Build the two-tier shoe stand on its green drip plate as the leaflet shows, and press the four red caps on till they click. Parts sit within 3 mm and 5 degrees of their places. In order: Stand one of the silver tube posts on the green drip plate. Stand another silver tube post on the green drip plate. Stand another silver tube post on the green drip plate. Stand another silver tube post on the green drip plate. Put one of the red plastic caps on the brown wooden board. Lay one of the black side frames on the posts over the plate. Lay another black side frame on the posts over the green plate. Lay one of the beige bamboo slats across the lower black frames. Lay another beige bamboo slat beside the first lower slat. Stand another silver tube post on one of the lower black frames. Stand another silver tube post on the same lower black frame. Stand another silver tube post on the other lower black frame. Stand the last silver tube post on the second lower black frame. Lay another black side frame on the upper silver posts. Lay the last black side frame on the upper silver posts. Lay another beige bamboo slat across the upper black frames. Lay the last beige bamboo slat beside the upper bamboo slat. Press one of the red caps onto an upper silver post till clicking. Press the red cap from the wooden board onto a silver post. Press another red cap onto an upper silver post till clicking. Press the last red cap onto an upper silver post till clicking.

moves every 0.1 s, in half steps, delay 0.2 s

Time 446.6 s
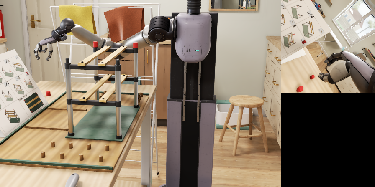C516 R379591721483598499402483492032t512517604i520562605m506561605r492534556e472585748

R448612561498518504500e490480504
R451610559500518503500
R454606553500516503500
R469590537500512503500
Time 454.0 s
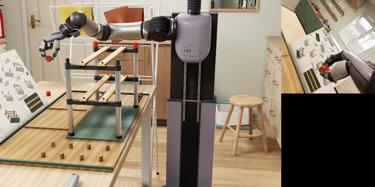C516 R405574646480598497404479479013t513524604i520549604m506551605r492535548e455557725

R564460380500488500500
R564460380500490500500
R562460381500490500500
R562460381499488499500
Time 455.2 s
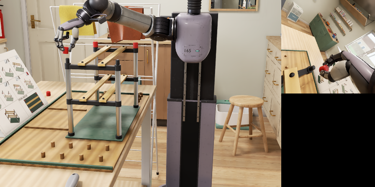C516 R434555587481598494410480461013t513524604i520549604m506551605r492535548e469529676

R504504499
hold
R504498502
hold
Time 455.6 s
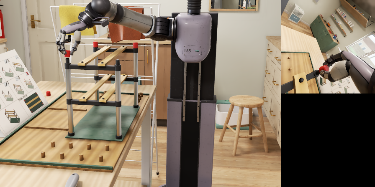C516 R436558583481598493410480460013t513524604i520549604m506551605r492535548e472530671

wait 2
Ri498494498r500501499
hold
R503496503
R503496506
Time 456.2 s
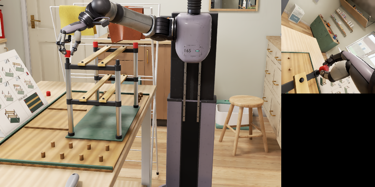C516 R436558583481598493411479460013t513524604i520549605m506551605r492536547e471530671

hold
R504498504
hold
hold
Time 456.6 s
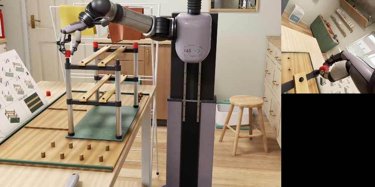C516 R436558583481598493411479460013t513525604i519549605m506551605r492536547e471530672

hold
R501496501503500492500
R499494501508500482500
R497492500511500476500
R499492499511500479500
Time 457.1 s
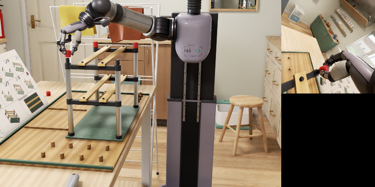C516 R436557583483598493410482460013t513525604i519549605m506551605r492536547e472530671

R500494497506500486500
hold
hold
R503496503
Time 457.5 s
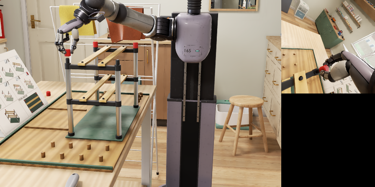C516 R436557583494600499409494460013t513525604i519549605m506551605r492536547e476530667

hold
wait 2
R501502501
R501506501
R501512501
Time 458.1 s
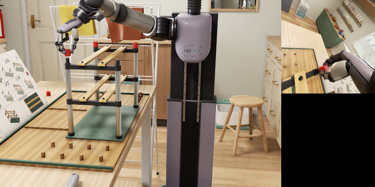C516 R436557583495600499409495460013t513525604i519549605m506551605r492536547e476530666

R503516503t500518494i500494498m499489495
R503522503
R503524503
R503524503
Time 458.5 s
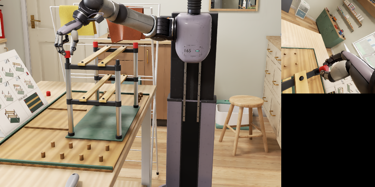C516 R436559583495600499409495460013t513525604i520549605m506551605r492536547e475531666

R504520502
R504518502
R504516502
R501516501
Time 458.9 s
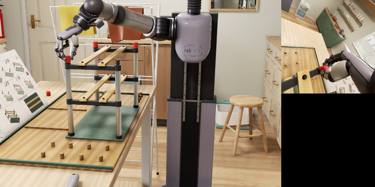C516 R436563583495600499409495460013t513525604i521549605m506551605r492536547e474532668

Ri498496499
R500508497
R501500499
R501492499
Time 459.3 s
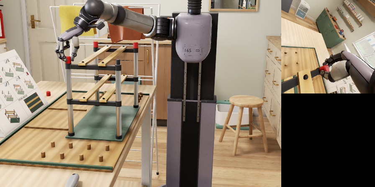C516 R436564584494600498409494460013t512525604i520549605m506551605r492536547e473532668

R501488499
R503488500
hold
hold
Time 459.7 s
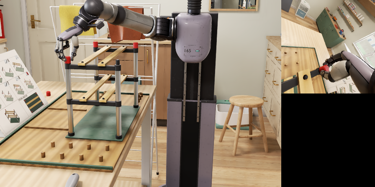C516 R436563583495600499409495460013t512525604i520550605m506551605r492536547e474532667

hold
hold
hold
hold
R503500500
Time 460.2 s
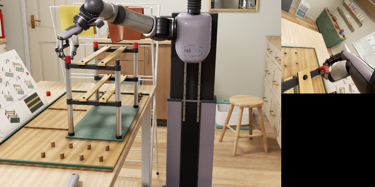C516 R436562583495600499409495460013t512525604i520550605m506551605r492536547e474532667

R503502500
hold
R503500500
hold
hold
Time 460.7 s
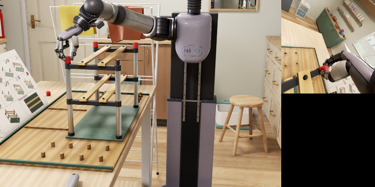C516 R436563583495600499409495460013t512525604i520550605m506551605r492536547e474532667

hold
Rt501509497i500497499m499494497
R503496503t501500500i500499500m500499500
R503494503t500499500i500502500m500501500
R503490503t500498500i500503500m500503500
R501470504t500497500i500504500m500504500
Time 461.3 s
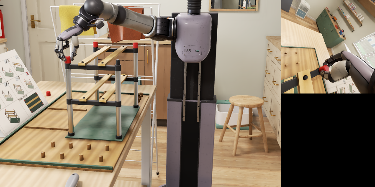C516 R436563583495600499409495460015t513523604i520550605m505552605r492536547e474532667

R498450513t500493500i500509500m500509500r500499502
R485454546t500494500i500509500m500507500r500499504
R472478585501500499500t500497500r500499504e437498585
R459512616r500499505e412518618
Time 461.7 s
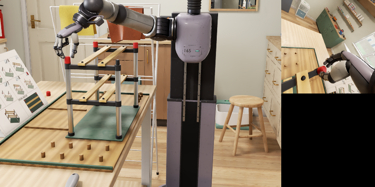C516 R436559583495600499409495460024t512520604i520555605m506557605r492536547e475530667

R453536627r500499504e415536626
R456550627501498499500r500499504
R459556624501498499500
R459558624
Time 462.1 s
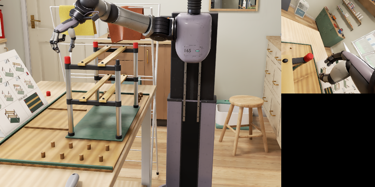C516 R429559599495600499409495460033t512516604i520562605m506562605r492534553e463532683

R456558624500500497500
R456558624
R456558624
R457558623501500499500
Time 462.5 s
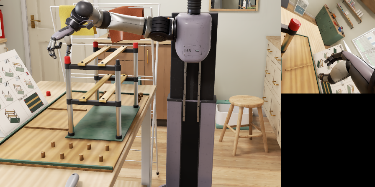C516 R422569620496600499409496459033t512516604i520562605m506562605r492534555e455541704

R457558623
R457558623501498499500
R455558622
R455558622
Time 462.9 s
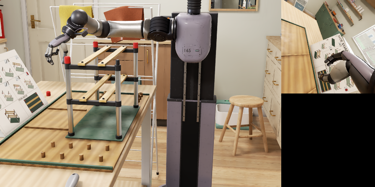C516 R414579641497600499409496459033t512516604i520562605m506562605r492534555e454555723

R455560622501500499500
R456560621
R456562621501500499500
R456562621501500499500
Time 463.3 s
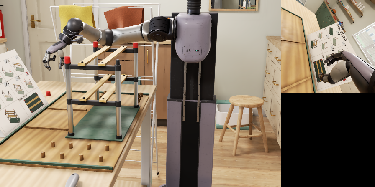C516 R406589661497600499409497458033t512516604i520562605m506562605r492534555e460568738

R456562621
R458562620501500499500
R458562620
R456562621
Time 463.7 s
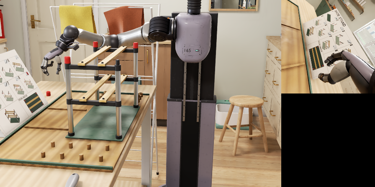C516 R399600682498600500409498458033t512516604i520562605m506562605r492534555e467575748

R456562621
R456562621501500499500e520514517
R456562618e514516506
R456560615e506514497
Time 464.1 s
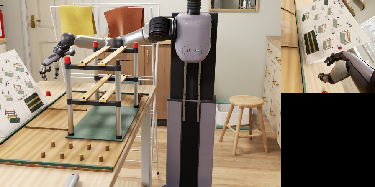C516 R390612705499600500409499457033t512516604i520562605m506562605r492534555e474579756

R461560609500500500500e498510491
R471556584e495508488
R482552552e494510487
R492536524
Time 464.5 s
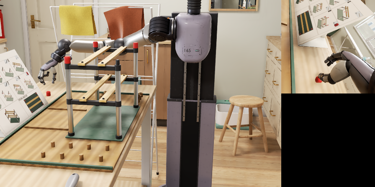C516 R383621723500600500410500457033t512516604i520562605m506562605r492534555e475580755

hold
hold
hold
hold
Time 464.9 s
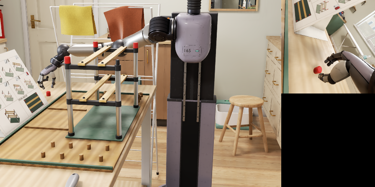C516 R381628730500600500410500457033t512516604i520562605m506562605r492534555e475582754

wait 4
R500498494
hold
hold
R502498496
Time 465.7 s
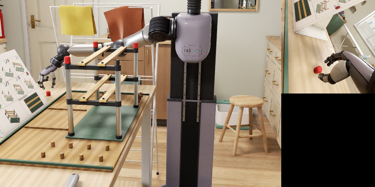C516 R381628730500600500410500457033t512516604i520562605m506562605r492534555e475582754

hold
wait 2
R503514497500498500500
R504528496
R504538496
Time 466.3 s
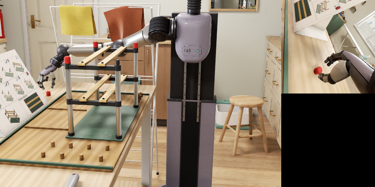C516 R381628729500600500410500457033t512516604i520562605m506562605r492534555e474582754

R503538497
R503526497
hold
hold
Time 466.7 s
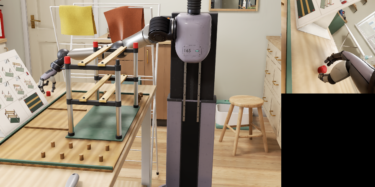C516 R381634729500600500410500457033t512516604i520562605m506562605r492534555e474583753

R503498500
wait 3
Rt500504500i500496500m500496500
Rm500495500
Rt500504500i500496500m500495500
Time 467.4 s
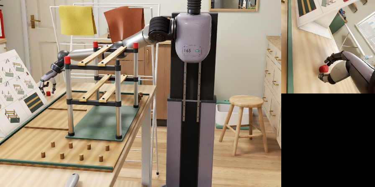C516 R381635729500600500410500457032t512517604i520561605m506562605r492534555e474584752

Rt500503500i500496500m500495500
Rt500503500i500496500m500495500
Rt500503500i500496500m500495500
Rt500503500i500495500m500495500
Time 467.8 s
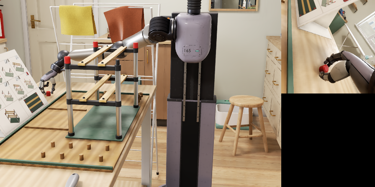C516 R381635729500600500410500457023t512521604i520557605m505556605r492534555e474584752

Rt500499500i500495500m500499500
R503494497i500495500
R502474496t500505499i500499499m500497498
R506448492t501514497i499497498m499493497r500500498e498488510
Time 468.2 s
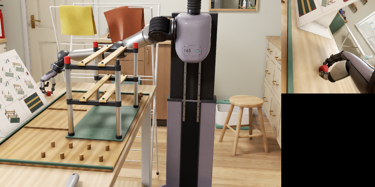C516 R381635729500600500410500457018t512521604i520551606m506552606r492534555e474584752

R517422474e506484519
R532408455t501513497i499495499r500500497e512484525
R544402433t501513496i499494498m500493497e513482526
R553400419t501515495i499492497m500492497r500500498e508482520
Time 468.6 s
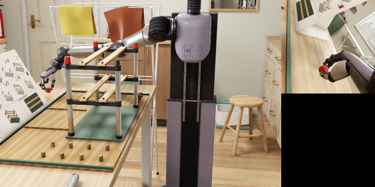C516 R382629728500600500410500457015t513524604i520551605m505551605r492534554e475582754

R558402412t502517495i498491497m500491497r500500498e502480514
R559402411t502518494i498491497m500491496r500500498e495480507
R559402411r500500498e487480498
R559402411r500500498
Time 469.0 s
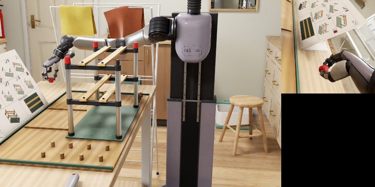C516 R389612716500600500410500457014t513524604i520551605m505550605r492534551e477579758

R559402411r500501498
R561404409
R561408407
R564414404t501518494r500501499
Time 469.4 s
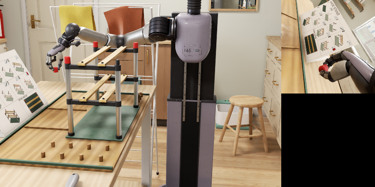C516 R399596701499600500410499457014t513524604i520551605m505550605r492534549e475575758

R567422398500502500500
R572432394
R573442390
R576450387
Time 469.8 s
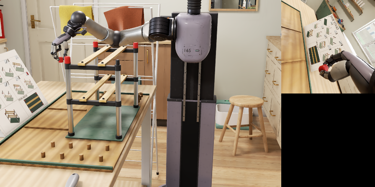C516 R409581685500600500410500457014t513524604i520551605m505550605r492536547e468570753

R576454385
R576456385
R576456385499500499500
R578456386
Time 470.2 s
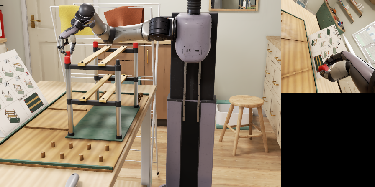C516 R422572667499600500409499458014t513524604i520551605m505550605r492536547e460563742

R578456386
R578456386
R579460385
R579462385
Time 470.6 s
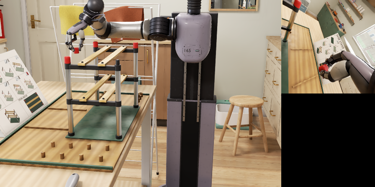C516 R434565648500600500409500458014t513524604i520551605m505550605r492536547e455554726

R581468383
R581474383500502500500
R581480383
R581484383
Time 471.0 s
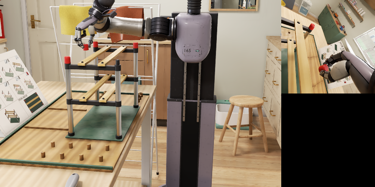C516 R447559628500600500409500458014t513524604i520551605m505550605r492536547e454544707

R579486382
R579488382
R582490382e572474389
R582488382e583478389
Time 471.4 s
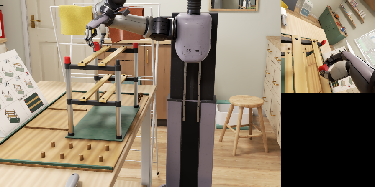C516 R460556608500600501409501459014t513524604i520551605m505550605r492536547e460535687

R582488385e594484393
R576492393
R560506418
R538518447
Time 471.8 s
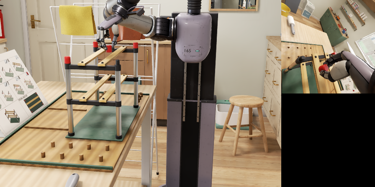C516 R473554588500600501409501459014t513524604i520551605m505550605r492536547e474530668

R518520475
hold
hold
hold
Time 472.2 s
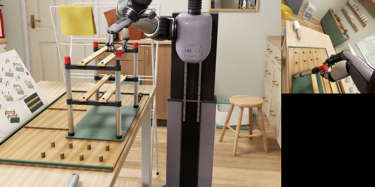C516 R481557576500600501409501459014t513524604i520551605m505550605r492536547e485530658

hold
hold
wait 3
R504496504t500518494
R505496506
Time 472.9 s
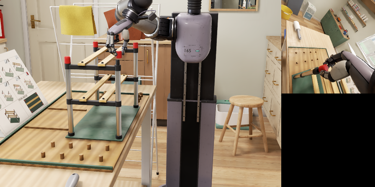C516 R481557576500600500409500459014t513524604i520551605m505550605r492536547e485531658

hold
hold
hold
R499502501500502500500
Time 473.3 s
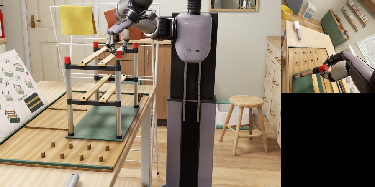C516 R481557576500600500409500459013t512525604i520551605m505550605r492536547e485531659

R494504503499502499500
R494506503
R497506503
R503508503
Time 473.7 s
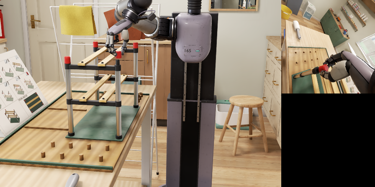C516 R480557577501600500409500459013t512525604i520551605m505550605r492536547e484531659

R503512503
R503518503
R501524501
R503526503
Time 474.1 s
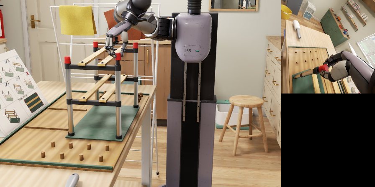C516 R480559577501600499409501459013t512525604i520551605m505550605r492536547e483531659

R504522502
R504516502
R504516502
R503518500t503518494
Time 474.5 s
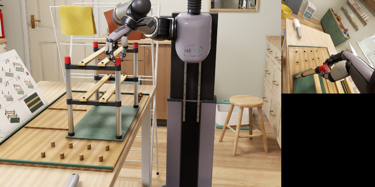C516 R480563577501600499409500459013t512525604i520551605m505550605r492536547e482533660

hold
R501508499
R501502499
R501494499e501504499
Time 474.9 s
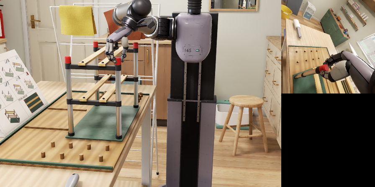C516 R480564577501600499409500459013t512524604i520551605m505550604r492536547e482533660

R501488499
hold
hold
hold
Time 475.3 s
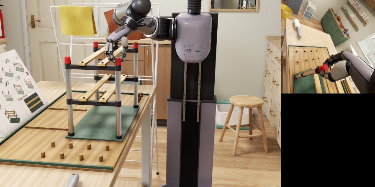C516 R480563577501600500409501459014t512524604i520551605m505550605r492536547e482533659

hold
hold
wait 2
R503502500
R503506500
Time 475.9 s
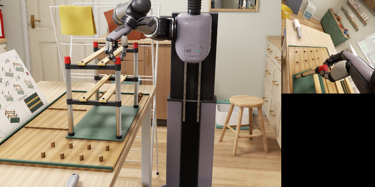C516 R480562577501600500409501459014t512525604i520551605m505550605r492536547e482533659

hold
R503502500
hold
hold
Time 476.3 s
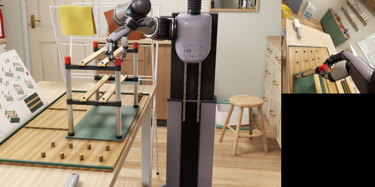C516 R480563576501600499409500459014t512524604i520551605m505550605r492536547e482534659

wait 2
Rt501509498i499496499m500495499
R503498500t499500500i500499500m500499500
R503496500t500499500i500501500m500502500
R503492500t500498500i500503500m500503500
R504476502t500497500i500504500m500504500
R504454504t500493500i500509500m500510500r500499502
R508436520500500500500t501486500i500516500m500517500r500499504
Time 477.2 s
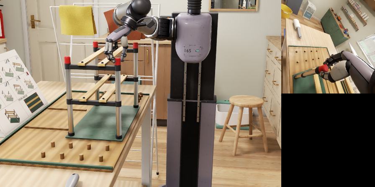C516 R480563576501600500409501459019t512522604i520554605m506553605r492536547e483533659

R509430540t501489500r500499505
R514436566r500499505
R516444583i500503500r500499504
R520450593e456462562
